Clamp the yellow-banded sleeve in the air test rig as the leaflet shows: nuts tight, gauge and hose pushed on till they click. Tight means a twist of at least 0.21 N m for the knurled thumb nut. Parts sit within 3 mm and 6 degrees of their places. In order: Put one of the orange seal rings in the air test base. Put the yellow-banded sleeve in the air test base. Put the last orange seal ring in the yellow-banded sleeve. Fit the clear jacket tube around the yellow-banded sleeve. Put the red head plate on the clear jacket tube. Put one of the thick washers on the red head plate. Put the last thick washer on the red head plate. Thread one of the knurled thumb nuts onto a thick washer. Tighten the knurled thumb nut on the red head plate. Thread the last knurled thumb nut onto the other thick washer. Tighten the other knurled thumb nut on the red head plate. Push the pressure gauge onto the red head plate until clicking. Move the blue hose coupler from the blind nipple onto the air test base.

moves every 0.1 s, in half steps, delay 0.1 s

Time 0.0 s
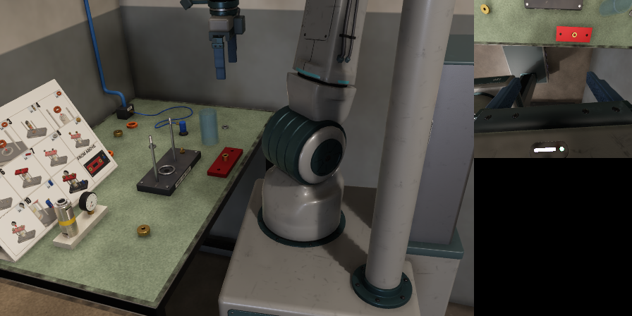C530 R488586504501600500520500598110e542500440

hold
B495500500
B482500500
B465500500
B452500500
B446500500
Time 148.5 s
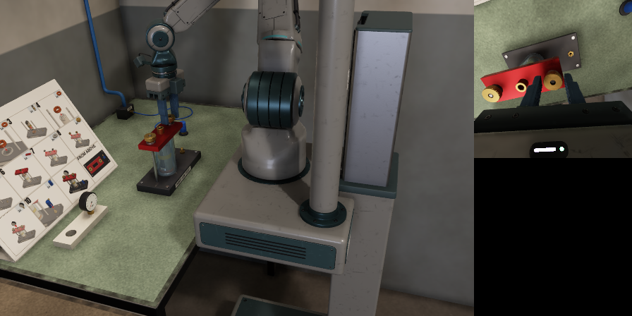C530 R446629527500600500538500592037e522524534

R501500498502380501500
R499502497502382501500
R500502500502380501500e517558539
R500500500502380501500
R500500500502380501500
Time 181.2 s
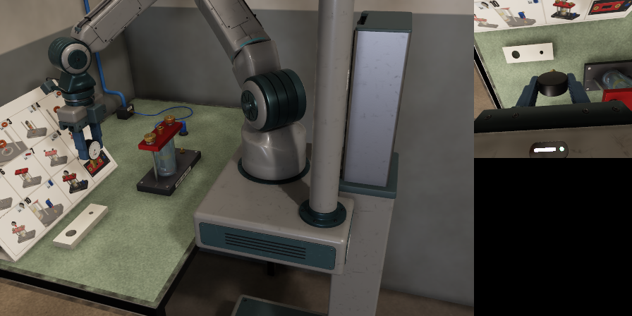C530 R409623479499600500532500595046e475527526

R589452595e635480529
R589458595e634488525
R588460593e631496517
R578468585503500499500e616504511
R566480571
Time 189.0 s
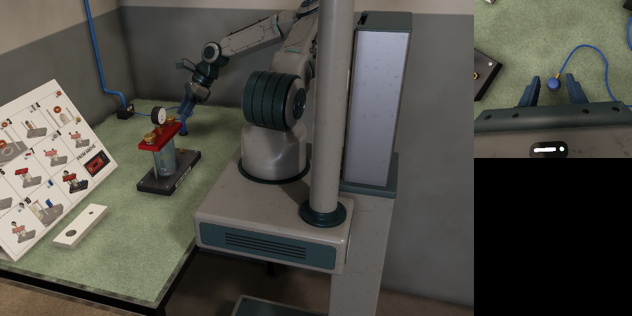C530 R444653580446583484472500596042e549569552

R502544501e484508509
R502534501e493514506
R500520500e496514505
Re497502501
hold
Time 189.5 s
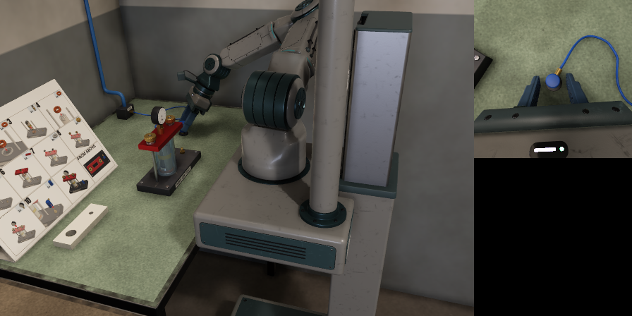C530 R445662580446583484472500596042e546571554

R500500500
hold
R500500500500500500471
hold
hold
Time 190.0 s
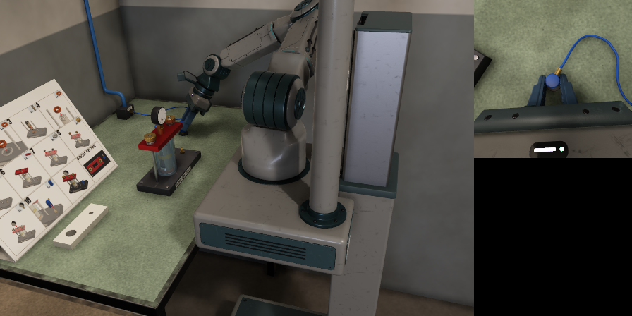C530 R445662580446583484472500596021e546571554

hold
R500500500501500498492
hold
hold
R500488500
R500474500
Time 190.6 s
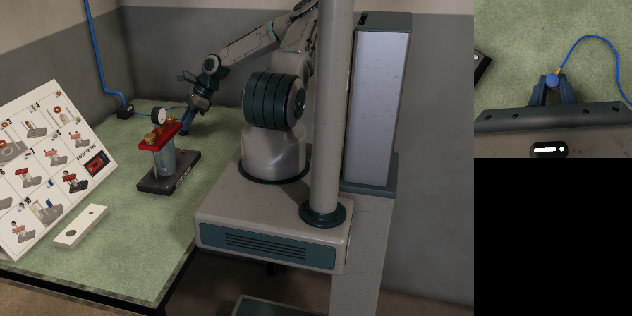C530 R445662580447583485472500596020e546571554

R501456496
R501446486
R504448458
R505456427499500502500
R509472396
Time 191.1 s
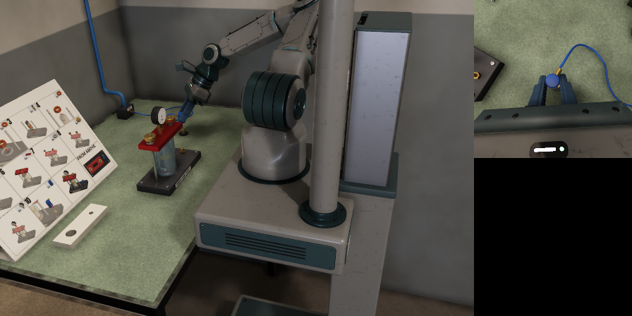C530 R445652577447583485472500596020e548563551

R511482375
R510490371
R510494381498500499500
R510502405
R507510428
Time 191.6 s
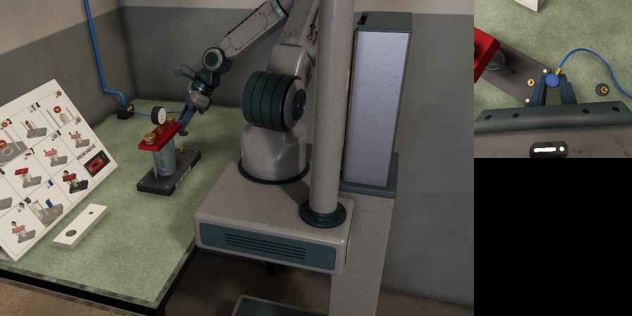C530 R448647546446583485473499596020e548542541

R504518458
R501520481
hold
hold
R500500500
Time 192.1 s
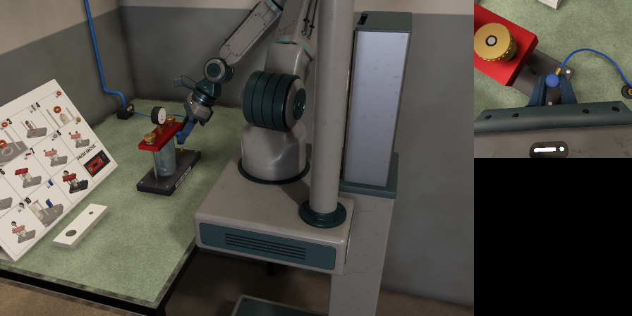C530 R449651538446583485473500596020e544540541

hold
hold
R502502501
R502506501
R502512501
R503512499
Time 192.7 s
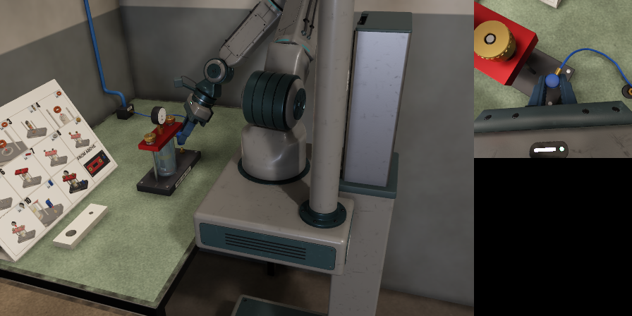C530 R449651539446583485473500596020e544541542

R503512499
R501512498
R500512500
R500512500
R500512500
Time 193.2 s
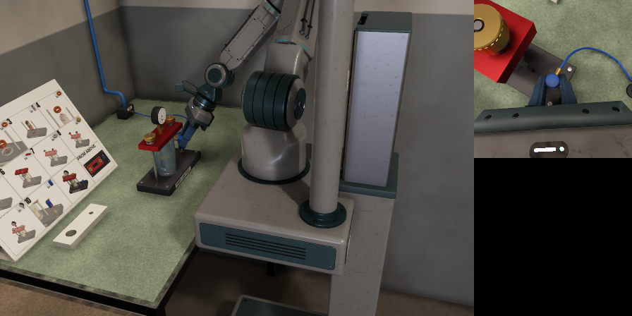C530 R449655538446583485473500596020e542542543

R500514500
R502514501
R502510501
R500506500
hold
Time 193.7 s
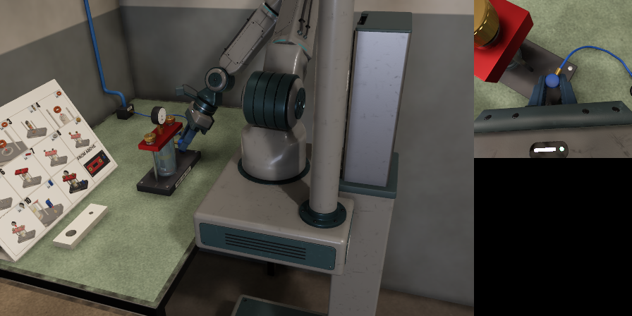C530 R449657538446583485473500596020e540543545

R502504501
hold
hold
R502502501
hold
R502498501
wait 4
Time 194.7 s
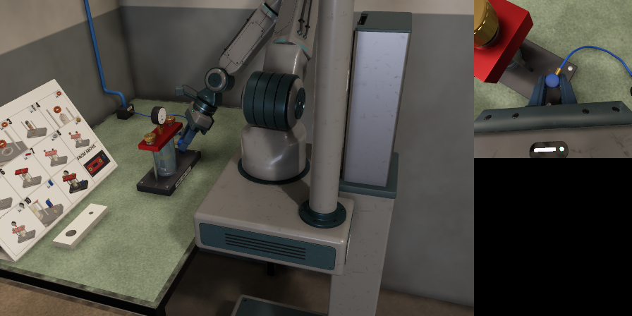C530 R449657538446583485473500596020e540543545

R502496501500500500514
hold
hold
hold
hold
hold
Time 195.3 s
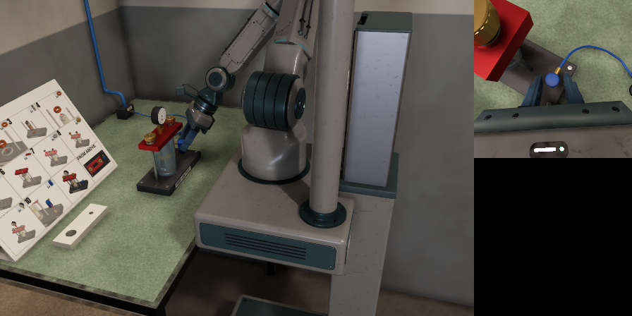C530 R449657539446583485473500596034e541543544

R506490500
R514478503
R528456507
R537440510
R541424512
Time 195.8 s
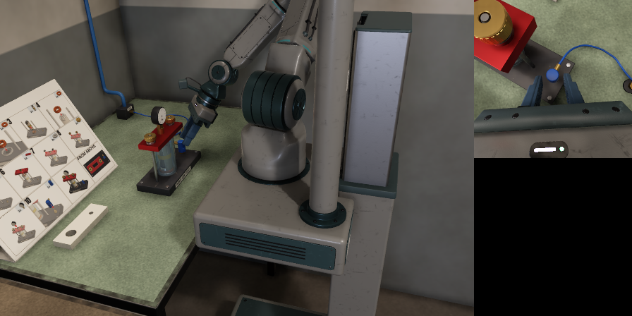C530 R453651540446583485473500596034e547542541

R537416510
R533406509
R529404507
R523412507500500500500
R517430505
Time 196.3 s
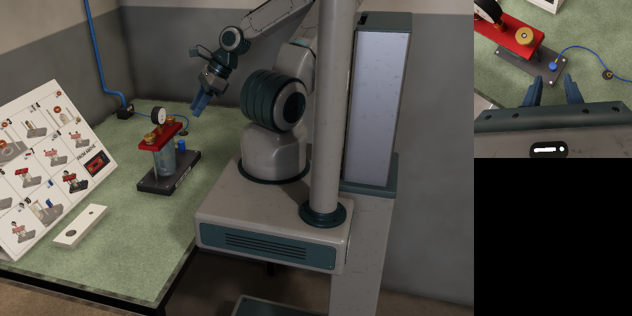C530 R462628542446583485473500596034e566539526

R511452504
R507470503
R502486501
hold
hold
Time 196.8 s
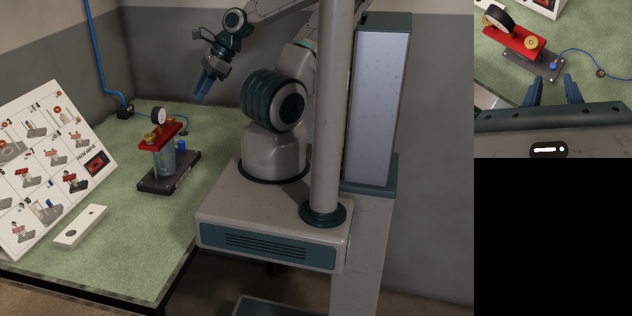C530 R464619543446583485473500596034e571537520

R500500500
hold
hold
hold
hold
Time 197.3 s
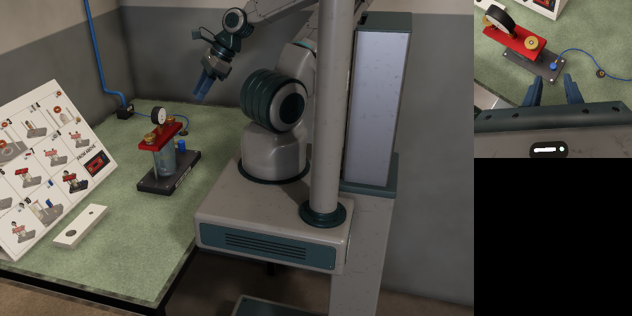C530 R464619542446583485473500596034e571537520

hold
hold
hold
hold
hold
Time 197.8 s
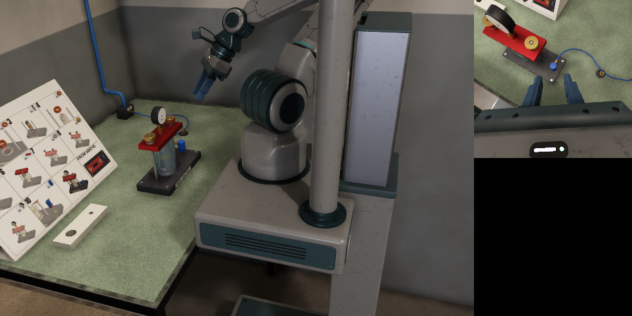C530 R464619542446583485473500596034e571537520

done
